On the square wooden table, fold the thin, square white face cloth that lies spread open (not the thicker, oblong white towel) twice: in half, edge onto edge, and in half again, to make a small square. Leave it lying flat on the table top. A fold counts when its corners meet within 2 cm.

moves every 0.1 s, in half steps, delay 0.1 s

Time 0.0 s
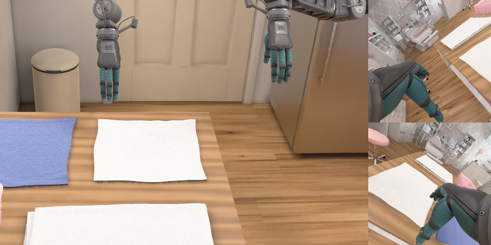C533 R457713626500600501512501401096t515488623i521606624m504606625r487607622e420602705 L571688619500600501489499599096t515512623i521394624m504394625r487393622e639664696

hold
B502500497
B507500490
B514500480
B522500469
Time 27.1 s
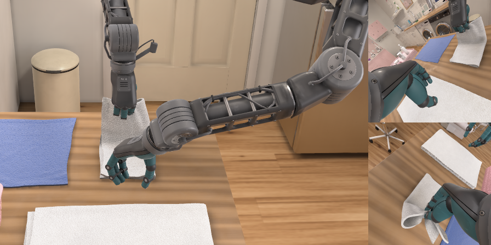C533 R471713591494586550511550414000t514537625i520552626m504552625r488547621e453634672 L482705505500600500589500453038t515480624i521427625m504427625r487426622e585639519

hold
R500500502
hold
hold
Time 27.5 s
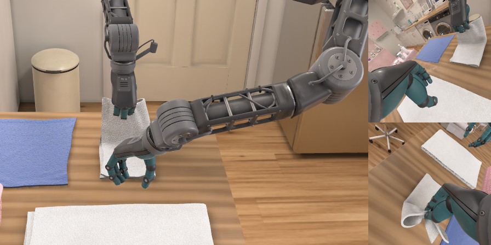C533 R471713591494586550511550414000t514537625i520552626m504552625r488547621e453634672 L482705505500600500589500454038t515480624i521427625m504427625r487426622e585639519

hold
hold
hold
hold
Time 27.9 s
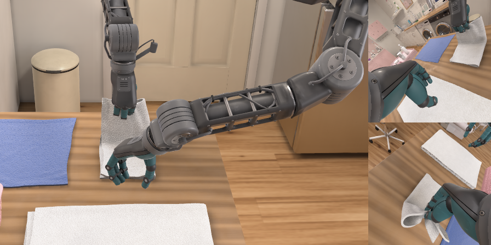C533 R471713591494586550511550414000t514537625i520552626m504552625r488547621e453634672 L482705505500600500589500454038t515480624i521427625m504427625r487426622e585639519

hold
hold
hold
hold
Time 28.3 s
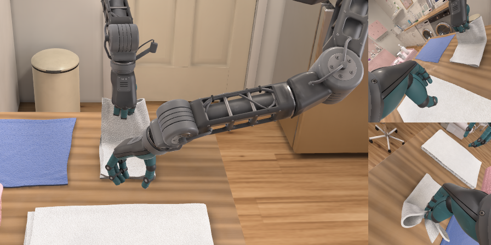C533 R471713591494586550511550414000t514537625i520552626m504552625r488547621e453634672 L482705505500600500589500454038t515480624i521427625m504427625r487426622e585639519

hold
hold
R500508480506500501500
R503516456514500503500
R509522435520500502500
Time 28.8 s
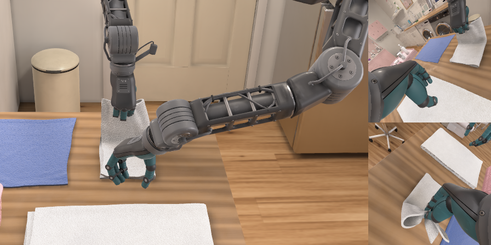C533 R471714589494585552511553416000t514537625i520552626m504552625r488547621e453635670 L482705505500600500589500453038t515480624i521427625m504427625r487426622e585639519

R510526429522500502500
R509532426522500504500
R507538426520500504500
R509544433512500502500
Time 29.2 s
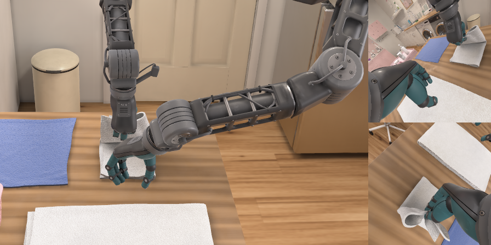C533 R473719575492576565509565425000t514537625i520552626m504551625r488547621e460638649 L482705505500600500589500453038t515480624i521427625m504427625r487426622e585639519

R508548438506500501500
R506548450
R504546460
R501540474
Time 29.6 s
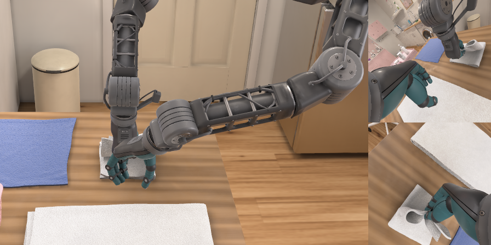C533 R474728563492573568509569428000t514537625i520552626m504551625r488547621e473640630 L482705505500600500589500453038t515480624i521427625m504427625r487426622e585639519

R501534486
R501520494
hold
hold
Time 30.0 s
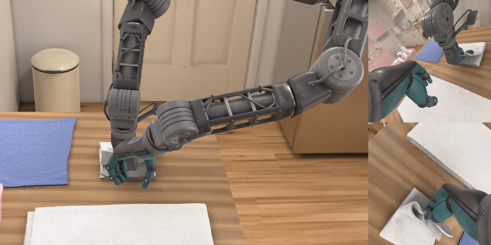C533 R474734560492573568509569428000t514537625i520552626m504551625r488547621e480641624 L482705505500600500589500454038t515480624i521427625m504427625r487426622e585639519

hold
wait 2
R500498500t504532485i499481491m501493496r500501500
R500496500t503518492i500492496m500500498r499507501
R498496500t501499498i501508499m500511500r499517502
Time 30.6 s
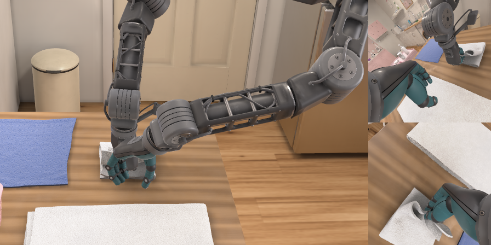C533 R474734560491573568509568427000t514537625i520552626m504551625r488547621e480641624 L482705505500600500589500454038t515480624i521427625m504427625r487426622e585639519

R498496500t500489499i500514500m500512500r500518500
R500496500t500487500i500516500m500514501r501513500
R500496498498500500500t500489501i500511500r501506499
R500496490494502499500t500496501i500503500m500504501
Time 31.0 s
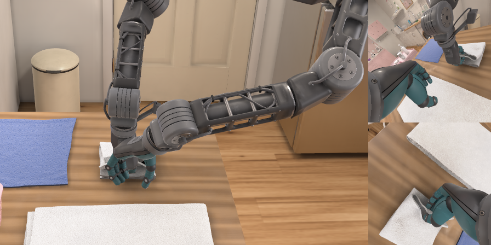C533 R474733560491573568509568427020t515529624i521565626m504564624r487566622e480641624 L482705505500600500589500454038t515480624i521427625m504427625r487426622e585639519

R502494480488502498500t500500501
R503492474480500498500t500501500m500499500
R501488474474500497500
R500480480468500496500
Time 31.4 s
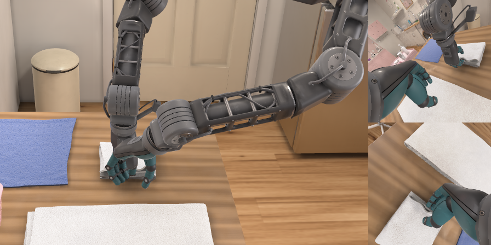C533 R475732556493578562509562422027t515526625i521568626m504568625r488568622e478641626 L482704505500600500589500454038t515480624i521427625m504427625r487426622e585639519

R499470484464500497500
R500462492462500496500e447502573
R500458500460502496500e449500580
R495450525462502494500
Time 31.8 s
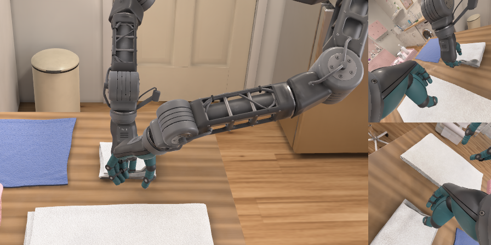C533 R475727552495591541510541409026t515526624i521568626m504567625r488568622e469642638 L482705505500600500589500454038t515480624i521427625m504427625r487426622e585639519

R493444554464500495500
R490442578466500495500
R490444588470500496500
R490446592474500497500
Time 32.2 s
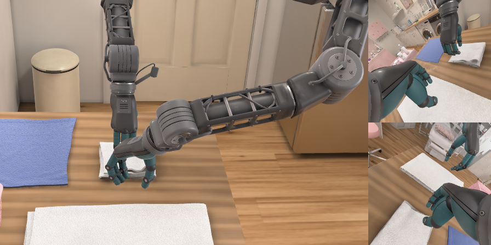C533 R474716560498599516511516402026t515526624i521568626m504567625r488568622e459641662 L482704505500600500589500453038t515480624i521427625m504427625r487426622e585639519

R489450584476500497500
R493470556
R498490522494500499500
hold
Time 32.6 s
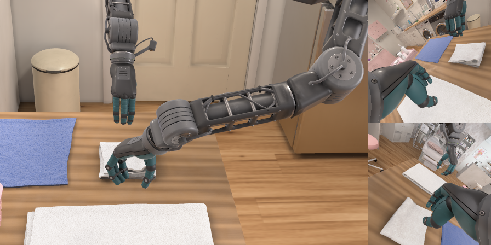C533 R472707576500600500511500401026t515526624i521568626m504567625r488568622e455636685 L482705505500600500589500453038t515480624i521427625m504427625r487426622e585639519

hold
R498500502
hold
R498500502
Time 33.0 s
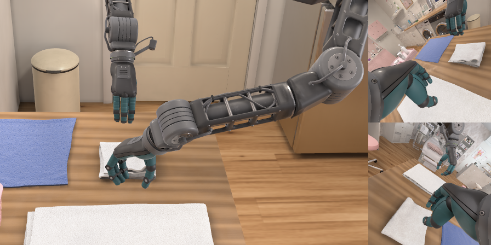C533 R473706576500600499511499401026t515526624i521568626m504567625r488568622e455636686 L482705505500600500589500454038t515480624i521427625m504427625r487426622e585639519

hold
hold
R498500500
hold
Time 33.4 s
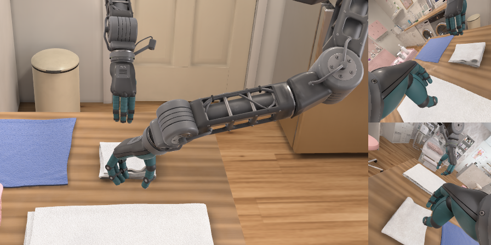C533 R472706576500600499511499401026t515526624i521568626m504567625r488568622e455636686 L482705505500600500589500454038t515480624i521427625m504427625r487426622e585639519

hold
hold
hold
hold
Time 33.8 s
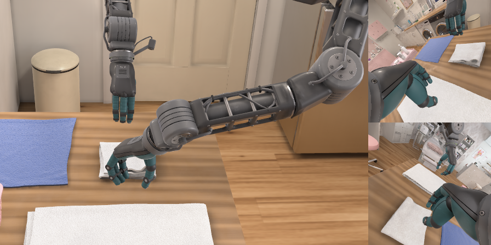C533 R472706576500600499511499401026t515526624i521568626m504567625r488568622e455636686 L482705505500600500589500454038t515480624i521427625m504427625r487426622e585639519

hold
hold
hold
hold
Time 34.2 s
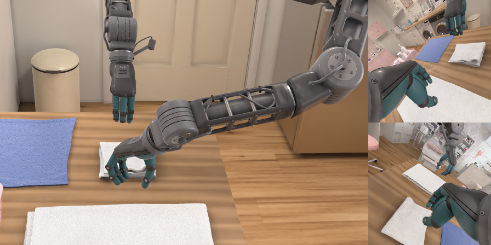C533 R472706576500600499511499401026t515526624i521568626m504567625r488568622e455636686 L482705505500600500589500454038t515480624i521427625m504427625r487426622e585639519

done
